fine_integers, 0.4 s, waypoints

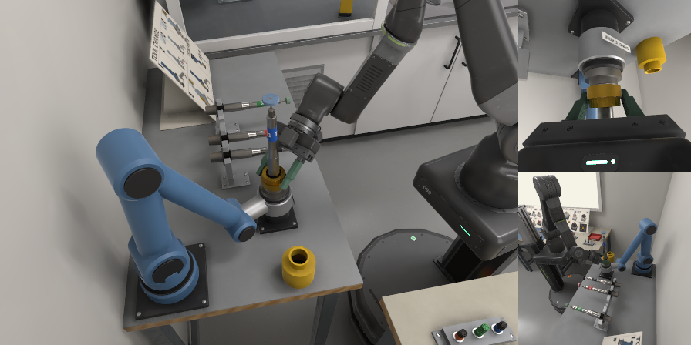R 545 -186 158, 72 40 -56, -48 88 0, 58. Camera 729 299 758, -20 -64 -75, -93 36 -6
54513,-18560,15839,-5434,21150,2858,5780

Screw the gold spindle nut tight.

54667,-18633,15951,-172,21780,84,4782
